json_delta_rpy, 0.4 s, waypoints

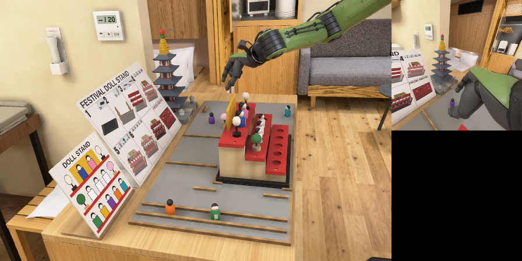R 414 -580 212, 39 -33 -86, -40 -90 17, 24, tips 15 19 125, 15 74 126, 6 43 74, -10 40 66. Base. Camera 1079 317 592, -46 -77 -45, -84 54 -7

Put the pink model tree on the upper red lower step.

{"arm": {"position": {"x": -20.9, "y": -69.7, "z": -50.0}, "rotation": {"roll": 7.2, "pitch": 13.0, "yaw": -12.5}, "grip": 0.26, "thumb": {"thumb_x": 0.2, "thumb_y": 0.4, "thumb_z": 0.0}, "index": {"index_x": -0.1, "index_y": -0.5, "index_z": 0.0}, "middle": {"middle_x": -0.1, "middle_y": 0.0, "middle_z": 0.1}, "ring": {"ring_x": 0.0, "ring_y": -0.1, "ring_z": -0.9}}, "base": {"forward": -0.4, "left": 0.0, "turn_left": 0.0}}
